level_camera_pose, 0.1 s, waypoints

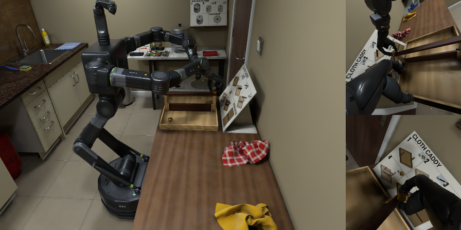R 232 670 1324, 1 100 1, 95 -1 32, 22, tips 15 27 124, 24 62 126, 6 65 125, -10 43 56, -22 42 51. L 118 643 1500, 0 100 0, -45 0 89, 69, tips 15 -5 125, 24 -89 125, 6 -89 125, -10 -41 66, -22 -39 60. Base. Camera 833, -2 54 84, 100 4 0
R558667581501600501595499532022t500500500i500500500m500500500r500500500l500500500 L530661625500600500455500589069t500500500i500500500m500500500r500500500l500500500 B500500500

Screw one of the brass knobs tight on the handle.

R558667581501600501595499531027t500497500i499503500m500503500l501500501 Lr500500499l500500499
